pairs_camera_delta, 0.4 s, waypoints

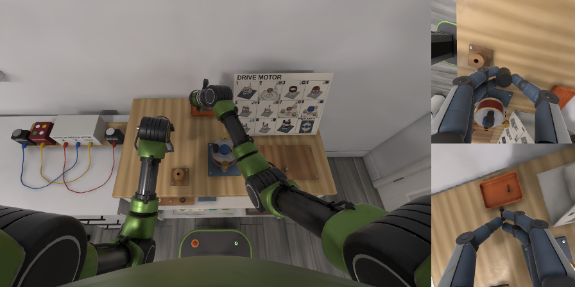R -60 -168 927, 0 3 100, 98 19 -1, 0, tips 0 -9 145, 12 8 147, -12 4 145. L -188 5 826, 0 47 88, -18 -87 46, 18, tips 0 21 145, 12 -14 147, -12 -14 146. Base. Head 0 62. Camera 1755, 0 -47 -88

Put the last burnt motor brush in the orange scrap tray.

R: position x=-19 y=-32 z=+88 rotation rx=+8.5 ry=-0.6 rz=-1.5 thumb thumb_x=+0 thumb_y=+3 thumb_z=-2 index index_x=+0 index_y=-6 index_z=-2 middle middle_x=+0 middle_y=+0 middle_z=+0 | L: position x=+0 y=+0 z=+0 grip=-15 thumb thumb_x=+0 thumb_y=-9 thumb_z=-3 index index_x=+0 index_y=+9 index_z=-3 middle middle_x=+0 middle_y=+8 middle_z=-2 | base forward=+0 left=+0 turn_left=+0.0
